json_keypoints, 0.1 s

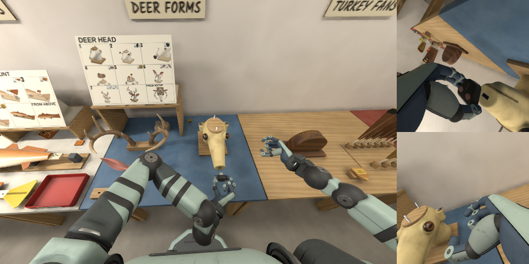R 446 -285 231, 44 83 -34, 88 -47 2, 27, tips 13 12 91, 13 66 92, 5 37 62, -8 34 55. L 347 -116 144, 100 -1 0, 1 96 29, 38, tips 12 -14 105, 19 -64 105, 5 -64 105, -8 -37 47. Base. Head -3 48. Camera 131 -7 686, 66 -3 -75, -5 -100 0
{"right": {"points": [393.0, -384.7, 272.0, 425.5, -274.4, 230.3, 466.8, -296.1, 231.1], "thumb": [12.7, 12.4, 90.6], "index": [13.0, 66.3, 91.9], "middle": [5.0, 36.9, 62.5], "ring": [-8.3, 33.8, 55.4]}, "left": {"points": [227.4, -114.4, 144.3, 347.6, -87.9, 152.6, 347.1, -143.2, 135.7], "thumb": [12.2, -13.6, 104.5], "index": [19.0, -63.9, 105.2], "middle": [5.1, -64.3, 105.1], "ring": [-8.5, -36.6, 46.7]}, "base": [0.0, 0.0, 0.000], "head": [-0.054, 0.841]}

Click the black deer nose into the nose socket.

{"right": {"points": [393.0, -384.6, 272.0, 425.4, -274.3, 230.3, 466.9, -296.1, 231.1], "thumb": [12.6, 12.2, 90.6], "index": [13.0, 66.4, 91.9], "middle": [5.1, 36.9, 61.8], "ring": [-8.4, 33.8, 55.5]}, "left": {"points": [237.4, -113.3, 144.3, 357.5, -93.3, 150.3, 357.3, -134.4, 137.9], "thumb": [14.9, -42.8, 96.3], "index": [17.2, -48.1, 101.4], "middle": [5.3, -50.3, 101.1], "ring": [-8.5, -36.7, 46.7]}, "base": [0.0, -0.1, 0.000]}
